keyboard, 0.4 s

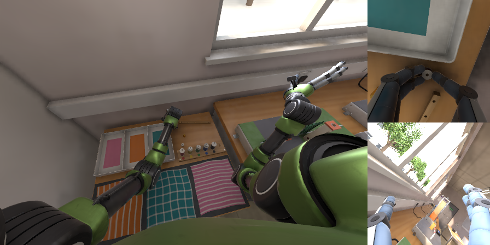R 550 304 461, 69 -36 62, 22 -72 -66, 126, tips 0 -75 146, 12 74 147, -12 74 147. L -74 778 514, 0 100 -1, -27 1 96, 12, tips 0 14 144, 12 -15 146, -12 -14 145. Base. Head -10 55. Camera 791, 0 82 57, 100 0 0

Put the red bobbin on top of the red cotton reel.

L> r12 s1 x12
